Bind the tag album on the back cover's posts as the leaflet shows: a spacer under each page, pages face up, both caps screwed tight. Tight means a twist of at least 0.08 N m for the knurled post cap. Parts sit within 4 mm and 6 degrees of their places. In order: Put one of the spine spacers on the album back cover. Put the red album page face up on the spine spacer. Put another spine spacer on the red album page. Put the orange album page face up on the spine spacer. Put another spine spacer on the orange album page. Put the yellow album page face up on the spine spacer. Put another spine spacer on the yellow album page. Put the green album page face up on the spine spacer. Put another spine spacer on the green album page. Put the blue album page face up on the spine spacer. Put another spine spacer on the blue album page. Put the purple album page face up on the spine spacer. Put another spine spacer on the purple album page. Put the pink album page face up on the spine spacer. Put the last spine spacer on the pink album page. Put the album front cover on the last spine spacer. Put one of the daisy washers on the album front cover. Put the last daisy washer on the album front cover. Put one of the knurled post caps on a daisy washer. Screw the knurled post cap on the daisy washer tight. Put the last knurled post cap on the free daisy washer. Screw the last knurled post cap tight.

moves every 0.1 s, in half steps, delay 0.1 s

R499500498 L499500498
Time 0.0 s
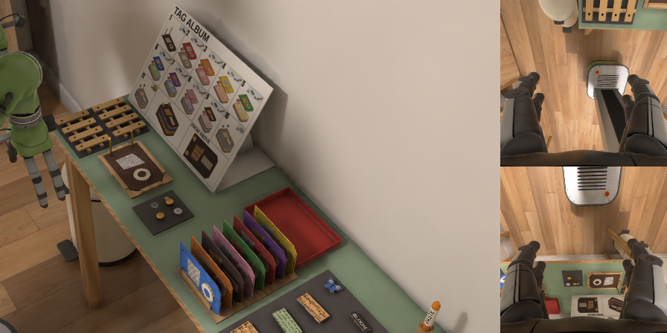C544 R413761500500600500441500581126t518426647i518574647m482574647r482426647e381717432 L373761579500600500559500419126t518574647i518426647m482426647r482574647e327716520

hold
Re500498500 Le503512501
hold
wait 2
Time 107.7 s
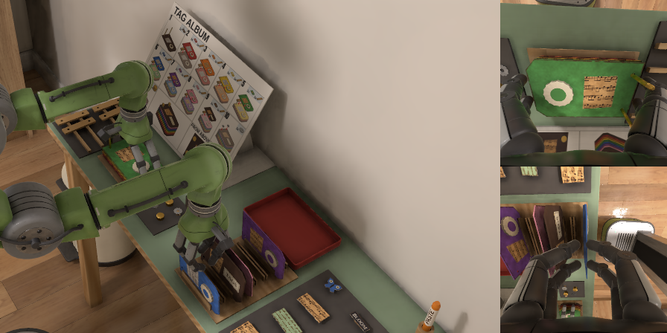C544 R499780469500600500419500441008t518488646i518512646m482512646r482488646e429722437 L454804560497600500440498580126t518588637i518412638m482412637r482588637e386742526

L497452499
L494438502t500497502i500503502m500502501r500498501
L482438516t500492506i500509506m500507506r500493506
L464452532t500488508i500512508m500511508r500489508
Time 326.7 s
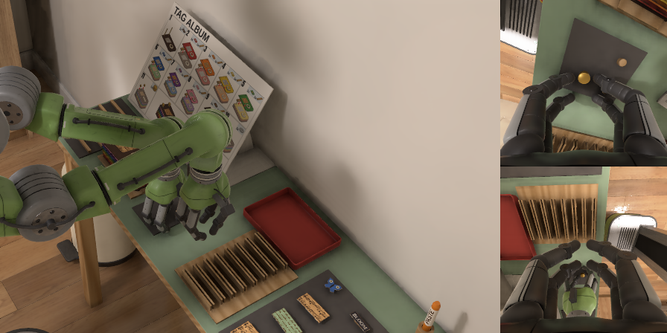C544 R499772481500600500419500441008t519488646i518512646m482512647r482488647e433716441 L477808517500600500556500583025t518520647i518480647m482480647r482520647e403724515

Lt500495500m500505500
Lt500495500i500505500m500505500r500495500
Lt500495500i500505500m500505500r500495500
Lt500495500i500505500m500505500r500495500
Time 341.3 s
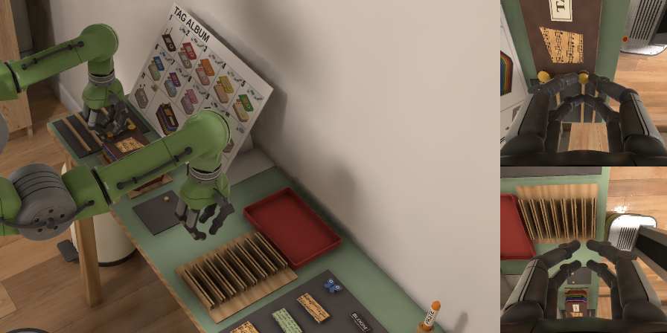C544 R498772482500600500419500441008t519488646i518512646m482512647r482488647e433716441 L437791573499600500405499468012t519513646i518485646m482496646r482506646e377725525

L517498501499610498500
L518500496499610498500
L517500493500610500500
L515498489500610500500
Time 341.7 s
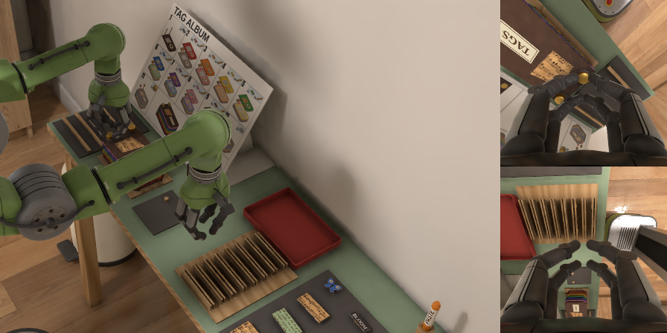C544 R498772482500600500419500441008t519488646i518512646m482512647r482488647e433716441 L440791573499600500413499550012t519513646i518485646m482496646r482506646e379727527

L512500486499610498500
L510500484499610498500
L505500482500610500500
L502500480500610500500
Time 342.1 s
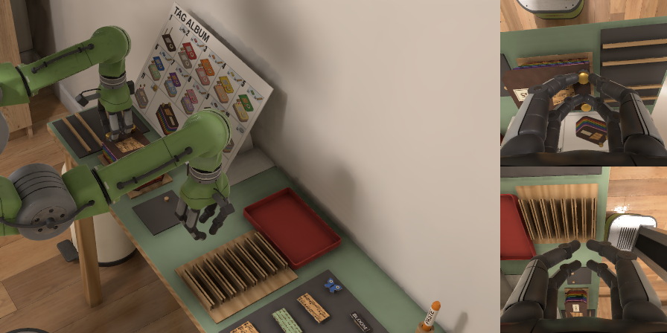C544 R498772482500600500419500441008t519488646i518512646m482512647r482488647e433716441 L442791570499600500469500595012t519513646i518485646m482496646r482506646e379730526

L498500482499610498500
L494500481499608498500
L492500482500610500500
L489500485500610500500
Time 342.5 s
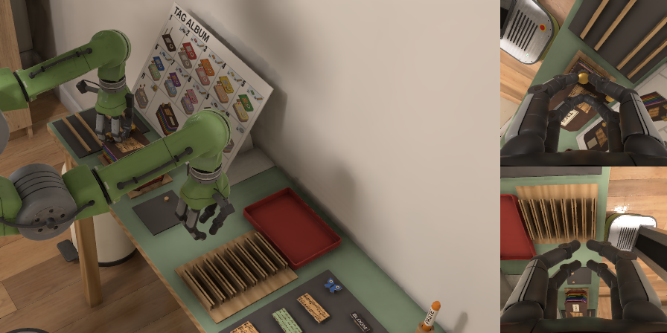C544 R498772482500600500419500441008t519488646i518512646m482512647r482488647e433716441 L442791566500600500559500581012t519513646i518485646m482496646r482506646e377732524

L486500488500606500500
L487500492500590500500
L489500493498566501500t500489496i500514494m500514493r500486493
L492500496498536501500t500496499i500505499m500505498r500495498
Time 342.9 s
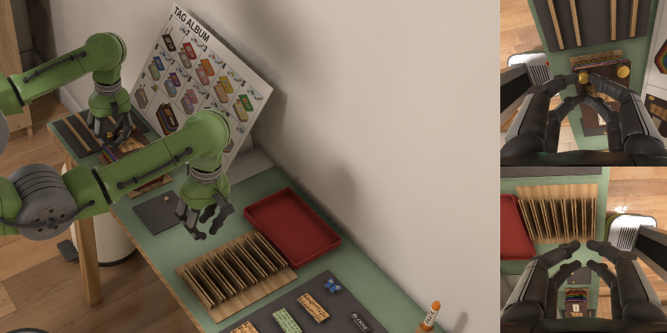C544 R498772482500600500419500441008t519488646i518512646m482512647r482488647e433716441 L440791565500600500595500531012t519513646i518485646m482496646r482506646e375734522

Lt500501500i500499500m500499500r500501500
Lt500501500i500499500m500499500r500501500
Lt500502500i500498500m500498500r500502500e500516500
Lt500502500i500498500m500498500r500502500
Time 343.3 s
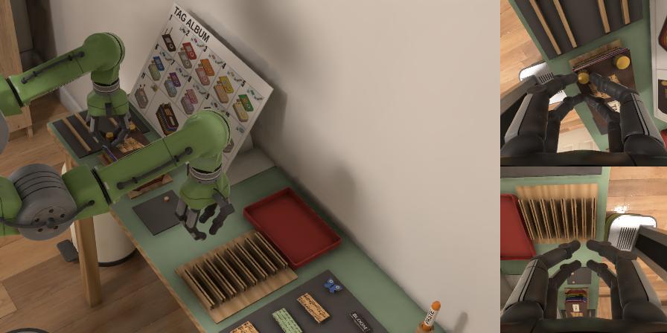C544 R499772482500600500419500441008t519488646i518512646m482512647r482488647e433716441 L439791564500600500598500522016t519515647i518483646m482494646r482508647e375735522

Lt500505500i500494500m500493500r500507500
Lt499505500i500494500m500488500r500510500
Lt499503500i500496500m500489500r500509500
Li500500501m500492500r500506500
